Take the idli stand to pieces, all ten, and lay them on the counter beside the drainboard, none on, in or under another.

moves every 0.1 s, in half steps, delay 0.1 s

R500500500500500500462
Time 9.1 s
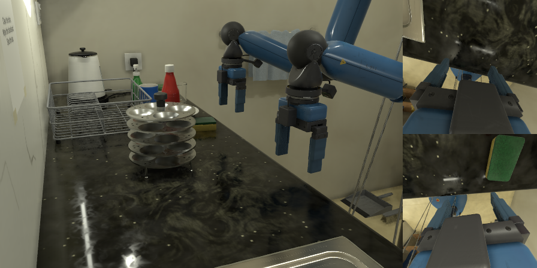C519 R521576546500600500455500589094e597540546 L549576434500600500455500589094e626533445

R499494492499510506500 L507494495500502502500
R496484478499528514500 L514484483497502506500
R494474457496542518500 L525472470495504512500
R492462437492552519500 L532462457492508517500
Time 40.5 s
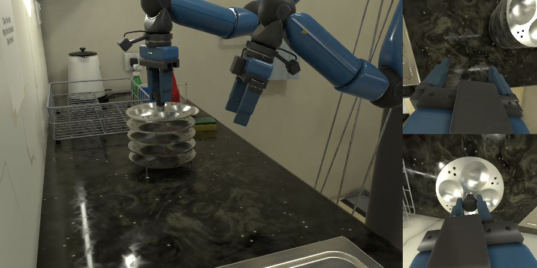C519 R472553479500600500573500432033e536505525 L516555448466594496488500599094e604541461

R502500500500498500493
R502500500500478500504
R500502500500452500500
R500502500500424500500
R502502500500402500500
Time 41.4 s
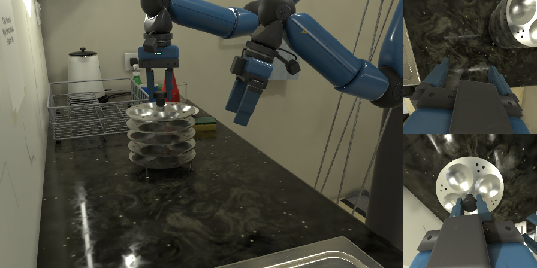C519 R472553479500600500595500531032e536505525 L516555448466594496488500599094e604541461

R502500502500392500500
R502502502500392500500
R502502502500392500500
R502502500500392500500
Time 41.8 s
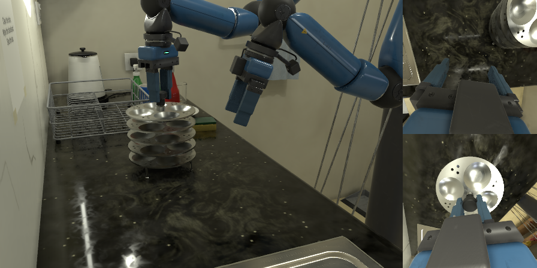C519 R472553479500600500541500591032e536505526 L516555448466594496488500599094e604541461

R502502500500390500500
R502502500500390500500
R502502500500390500500
R502500500500392500500
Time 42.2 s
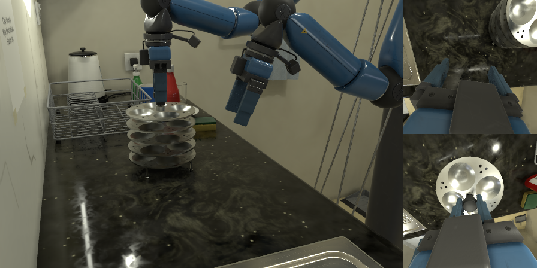C519 R472553479500600500460500592032e536505525 L516555448466594496488500599094e604541461

R502500500500392500500
R502502500500390500500
R502502500500390500500
R502502500500392500500
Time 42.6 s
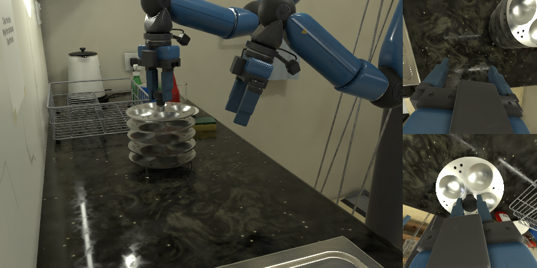C519 R472553479500600500405500532032e536505525 L516555448466594496488500599094e604541461

R502502500500392500500
R502502500500392500500
R502500500500390500500
R502500500500390500500
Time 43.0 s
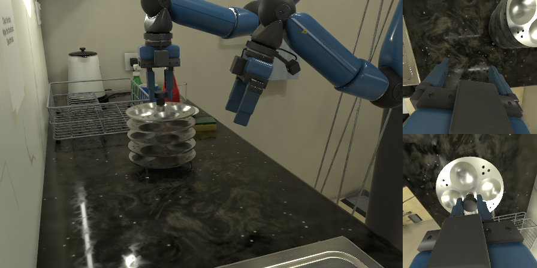C519 R472553479500600500413500451032e536505526 L516555448466594496488500599094e604541461

R502502500500392500500
R502502500500392500500
R502502500500390500500
R502502500500392500500
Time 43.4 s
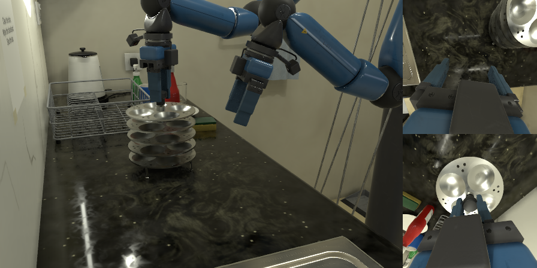C519 R472553479500600500477500403032e536505525 L516555448466594496488500599094e604541461

R502502500500408500500
R504502500500428500500
R504502500500456500500
hold
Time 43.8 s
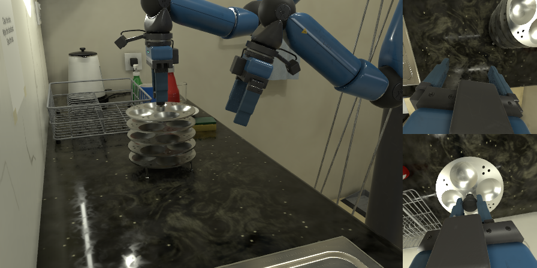C519 R472552479500600500539500408032e536505526 L516555448466594496488500599094e604541461

hold
R502498500500500500500
hold
hold
hold
R502498500500500500500
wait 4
R502498500500500500514
R502498500500500500512
hold
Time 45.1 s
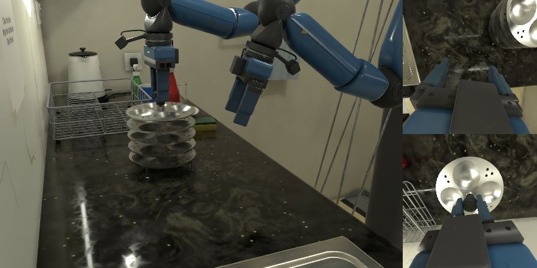C519 R472553479500600500543500410032e536505526 L516555448466594496488500599094e604541461

hold
hold
hold
R500502500500512500500
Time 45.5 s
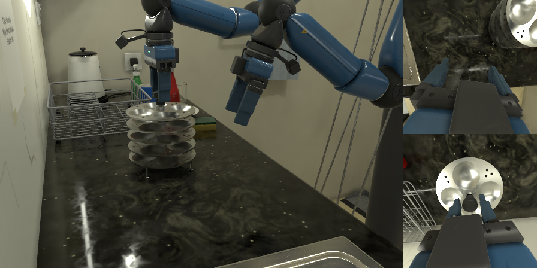C519 R472552479500600500543500410044e536505526 L517555448466594496488500599094e604541461

R498504500500536500500
R498504500500562500500
R500500502500586500500
R502498502500600500500
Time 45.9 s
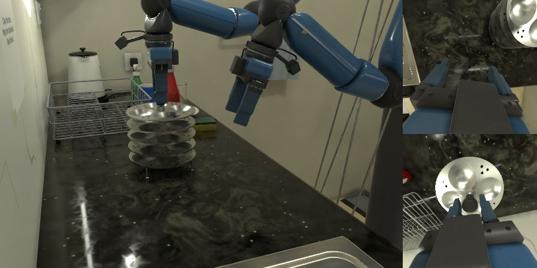C519 R472553479500600500509500400044e536505526 L516555448466594496488500599094e604541461

R500498502500604500500
R500498500500604500500
R500498500500606500500
R500500498500606500500
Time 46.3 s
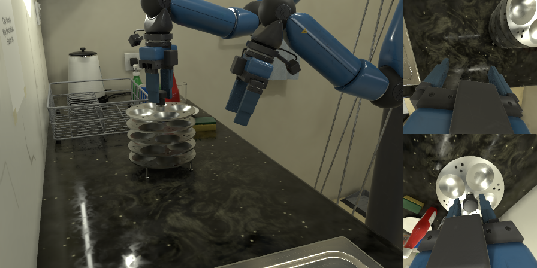C519 R472553479500600500435500424044e536505526 L516555448466594496488500599094e604541461

R500500498500604500500
R502498498500604500500
R502498500500604500500
R500500500500604500500
